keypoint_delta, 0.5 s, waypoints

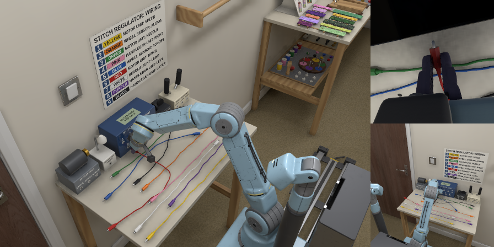R -221 1053 991, -33 91 24, 60 0 80, 12. Base. Camera 1939, 0 67 74, 100 1 0

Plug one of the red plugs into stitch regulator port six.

R492499506506500509493500491 B500500500
